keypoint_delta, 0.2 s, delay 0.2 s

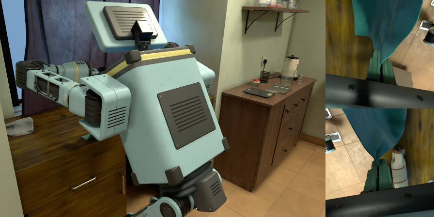R -175 485 1285, -14 98 14, -71 -20 67, 2. L -302 490 1152, -21 98 6, 71 20 -67, 2. Base. Camera 1399, 1 36 93, 100 -4 0

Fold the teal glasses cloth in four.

R488445510530500471536509466 L487445511532500471538508465 B500500500
